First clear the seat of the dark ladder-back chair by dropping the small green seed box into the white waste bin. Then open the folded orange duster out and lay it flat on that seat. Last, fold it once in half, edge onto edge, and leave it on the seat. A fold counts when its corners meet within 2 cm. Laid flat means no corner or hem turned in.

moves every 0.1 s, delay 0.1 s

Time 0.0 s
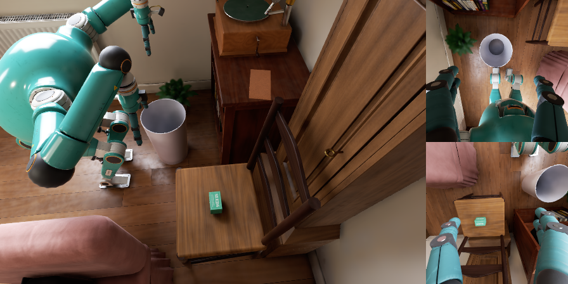C557 R439652367500600499490501599126t500425646i512574647m488574647e401628313 L430648473500600501511501401126t500575645i512426647m488426647e417625538

hold
R503504499499498500500
R508509498499494501500t500501500i500499500m500499500
R514516497498489502500t500503501i500498501m500498501
R519523496497486503500t500506503i500495502m500495502
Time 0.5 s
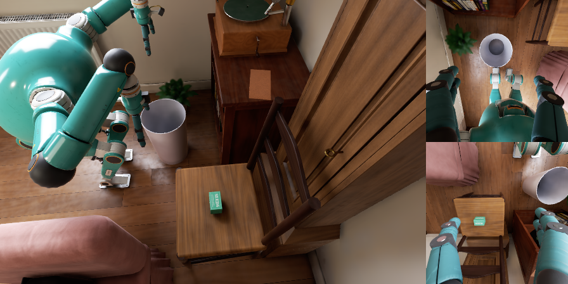C557 R442656366498600497481502598126t500426646i512573647m488573647e402629314 L430648473500600501511501401126t500575645i512426647m488426647e417625538

R522527496496483503500t500502501i500499501m500499501
R523528495495482503500t500506502i500495501m500495501
R523528495495482503500t500498499i500502499m500502499
R523528495496482503500t500506501i500495501m500495501
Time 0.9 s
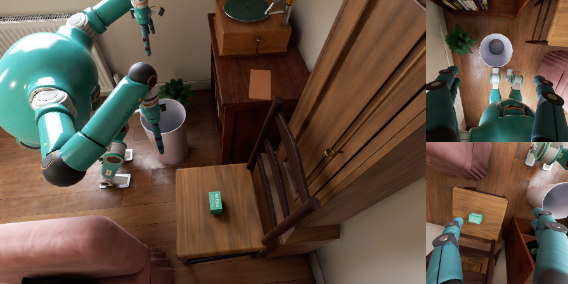C557 R452668364494599490456506590121t500431648i512569648m488569648e408632316 L430648473500600501511501401126t500575645i512426647m488426647e417625538

R523528495496482503500t500499497i500500498m500500498
R523528495496482503500t500503501i500498501m500498501
R523528495496482502500t500509502i500492502m500492502
R523529495496482502500t500500499i500501500m500501500e512507508
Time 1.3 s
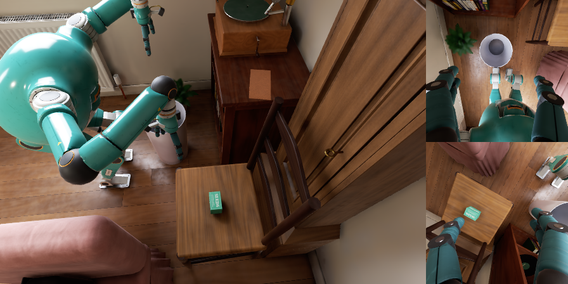C557 R461680361493598483433508574116t500434648i512567648m488567648e414637319 L430648473500600501511501401126t500575645i512426647m488426647e417625538

R523528495496482503500t500506500i500496500m500496500
R523528495495481503500t500496497i500503497m500503497
R523529495495481503500t500498498i500501498m500501498
R523528495496482502500t500497499i500503499m500503499
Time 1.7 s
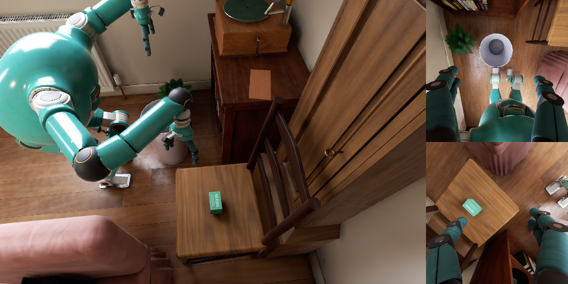C557 R471692359493596474415508552113t500435646i512565647m488565647e420641324 L430648473500600501511501401126t500575645i512426647m488426647e417625538

R522529495496482502500t500507501i500496501m500496501
R522528495496482503500t500502500i500497500m500497500
R523529495496482503500t500504500i500498500m500498500
R523529495496482502500t500509501i500494501m500494501
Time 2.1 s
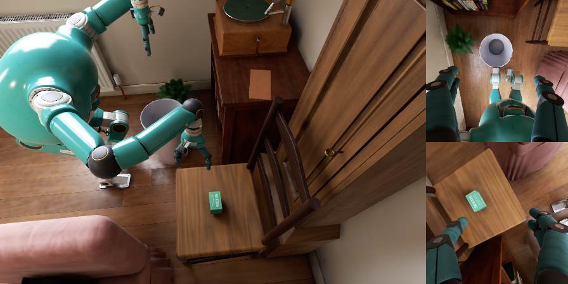C557 R481704356496595468404506527108t500438646i512563647m488563647e425646328 L430648473500600501511501401126t500575645i512426647m488426647e417625538

R522529494496482502500t500498499i500502499m500502499
R521528494495482503500t500504501i500495501m500495501e509509511
R520530493496482503500t500496499i500500499m500500499
R519531492496483502500t500503500i500497500m500497500
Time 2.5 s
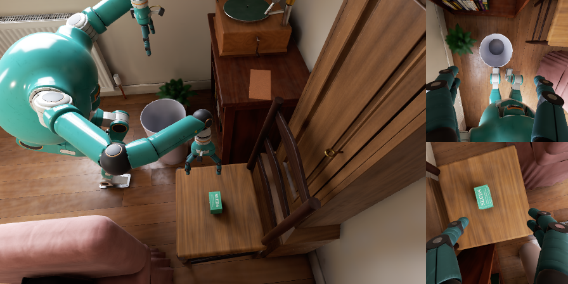C557 R490717353501592462400501500102t500441647i512560648m488561648e430651333 L430648473500600501511501401126t500575645i512426647m488426647e417625538

R518536488497488501500t500511501i500492501m500492501
R518541486t500501500i500500499m500500499
R515538487t500506500i500495500m500495500
R509528489t500492498i500504498m500504498
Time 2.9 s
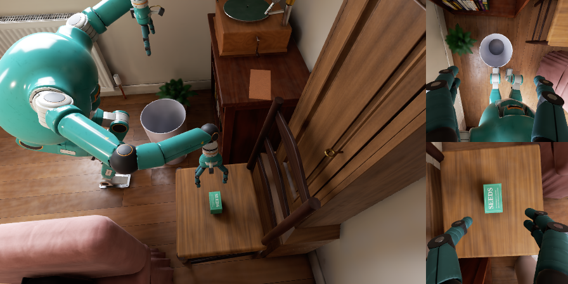C557 R498733348504591459401500490095t500445647i512557647m488557647e432660337 L430648473500600501511501401126t500575645i512426647m488426647e417625538

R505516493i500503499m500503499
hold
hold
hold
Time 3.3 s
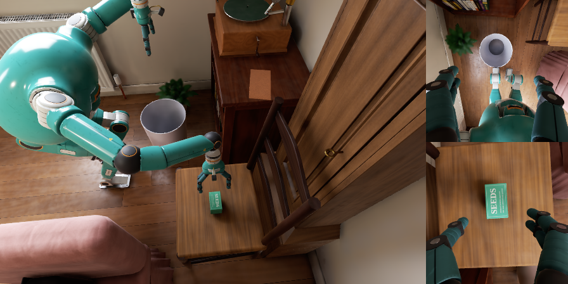C557 R499737346504591459401500490103t500439645i512560646m488560646e432662338 L430648473500600501511501401126t500575645i512426647m488426647e417625538

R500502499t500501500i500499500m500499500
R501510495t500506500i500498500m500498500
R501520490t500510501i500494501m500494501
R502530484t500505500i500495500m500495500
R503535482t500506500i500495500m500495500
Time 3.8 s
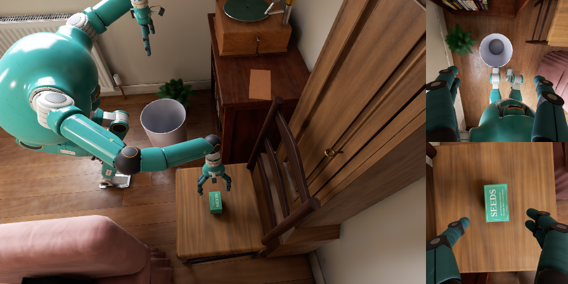C557 R500743343504591459401500490094t500446646i512557647m488557647e432666339 L430648473500600501511501401126t500575645i512426647m488426647e417625538

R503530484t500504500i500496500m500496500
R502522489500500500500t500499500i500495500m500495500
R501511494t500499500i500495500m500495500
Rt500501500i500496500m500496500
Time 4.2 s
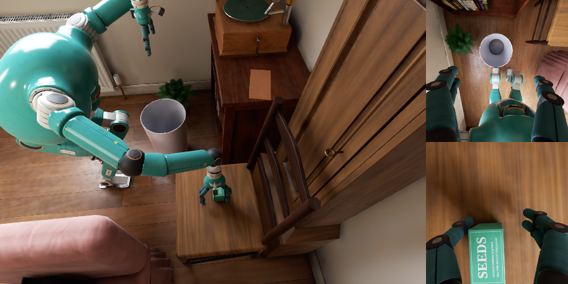C557 R500754337504591459401500490086t500448646i512551647m488551647e432672341 L430648473500600501511501401126t500575645i512426647m488426647e417625538

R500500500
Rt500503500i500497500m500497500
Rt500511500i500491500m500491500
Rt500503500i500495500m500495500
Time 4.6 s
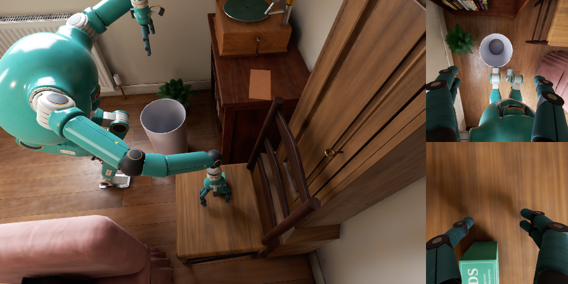C557 R501755337504591459401500490080t500450646i512548647m488548647e432672341 L430648473500600501511501401126t500575645i512426647m488426647e417625538

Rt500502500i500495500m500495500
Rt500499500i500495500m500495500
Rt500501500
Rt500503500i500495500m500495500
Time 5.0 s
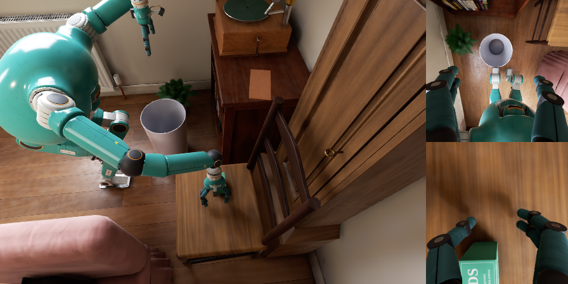C557 R500755337504591459401500490070t500454646i512541647m488541647e432672341 L430648473500600501511501401126t500575645i512426647m488426647e417625538

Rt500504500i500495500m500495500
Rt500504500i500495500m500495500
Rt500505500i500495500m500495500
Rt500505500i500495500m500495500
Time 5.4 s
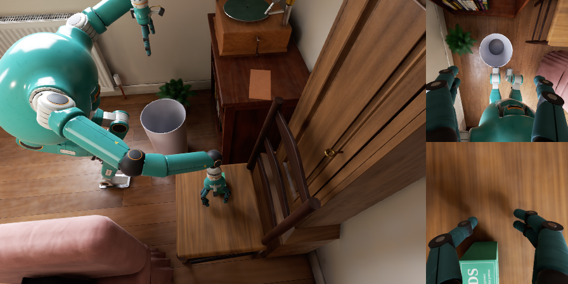C557 R500755337504591459401500490060t500458646i512535647m488535647e432672341 L430648473500600501511501401126t500575645i512426647m488426647e417625538

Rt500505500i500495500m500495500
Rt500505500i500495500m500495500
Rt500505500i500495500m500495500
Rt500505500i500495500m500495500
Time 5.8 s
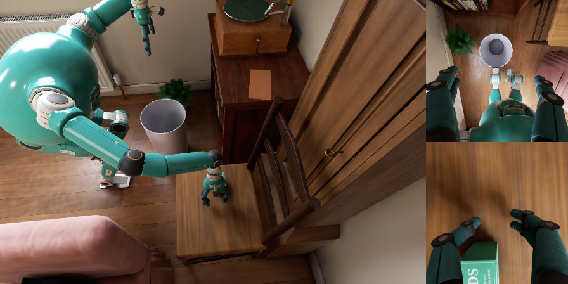C557 R500755337504591459401500490049t500464646i512530647m488530647e432672341 L430648473500600501511501401126t500575645i512426647m488426647e417625538

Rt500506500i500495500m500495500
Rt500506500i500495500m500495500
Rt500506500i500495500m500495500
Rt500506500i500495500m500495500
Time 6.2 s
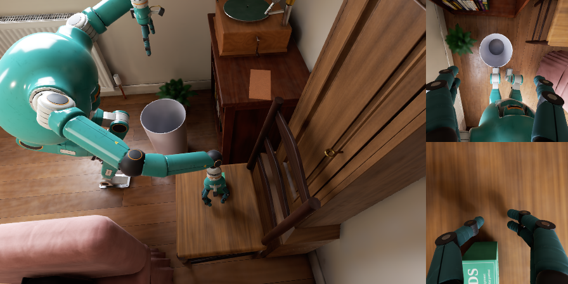C557 R500755337504591459401500490037t500470646i512524647m488524647e432672341 L430648473500600501511501401126t500575645i512426647m488426647e417625538

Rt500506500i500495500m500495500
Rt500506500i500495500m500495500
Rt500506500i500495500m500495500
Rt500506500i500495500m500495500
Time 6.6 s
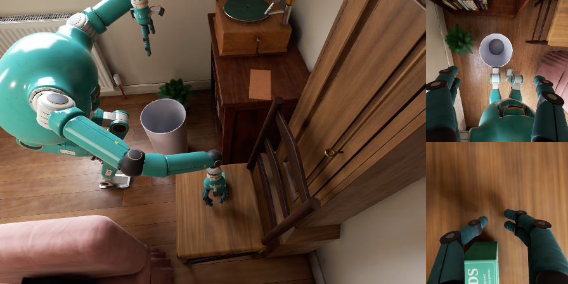C557 R500755337504591459401500490024t500477646i512519647m488519647e432672341 L430648473500600501511501401126t500575645i512426647m488426647e417625538

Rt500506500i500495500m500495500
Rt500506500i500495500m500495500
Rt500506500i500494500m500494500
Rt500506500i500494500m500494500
